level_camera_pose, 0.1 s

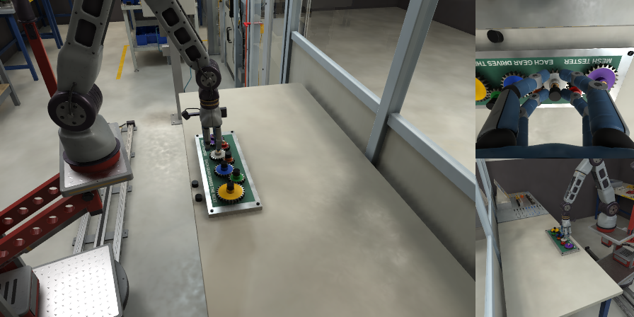R -89 622 905, 0 100 0, -20 0 98, 14, tips 19 -15 147, 18 15 146, -18 17 147, -18 -17 147. Base. Camera 1548, 0 60 80, 100 0 0
R478656476500600500480500598014t500500500i500500500m500500500r500500500 B500500500

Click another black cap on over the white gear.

R477656476i500500501m500490497r500510497
